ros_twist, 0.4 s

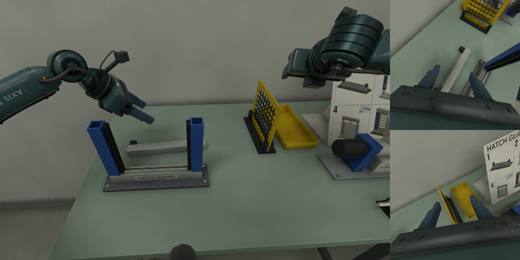R 564 -306 268, 76 -25 -60, -31 -95 0, 70. L 570 113 170, 29 -59 -76, -92 -39 -4, 70. Base. Camera 114 -5 478, 76 -4 -64, -6 -100 0

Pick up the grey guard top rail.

right_twist: {linear: {x: 0.000, y: 0.000, z: 0.000}, angular: {x: 0.00, y: 0.00, z: 0.00}}
right_gripper: {position: 0.070}
left_twist: {linear: {x: 0.006, y: 0.081, z: -0.188}, angular: {x: 0.14, y: 0.11, z: -0.62}}
left_gripper: {position: 0.070}
cmd_vel: {linear: {x: 0.000, y: 0.000}, angular: {z: 0.000}}
